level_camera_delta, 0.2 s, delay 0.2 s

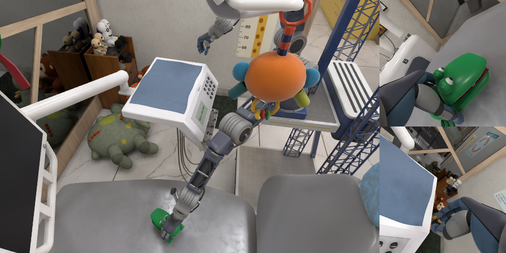R 73 640 1127, 0 100 1, -74 0 67, 15, tips 12 26 104, 17 53 105, 3 54 106, -11 54 102. L -81 1072 396, -2 99 10, 67 -6 74, 74, tips 12 4 105, 17 -83 106, 3 -81 106, -10 -77 102. Camera 1752, 0 73 68, 100 0 0

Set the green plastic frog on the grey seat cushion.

R500528500t500500500i500500500m499499500 L500526499500500500485t501469501i499513501m501516499r500500500
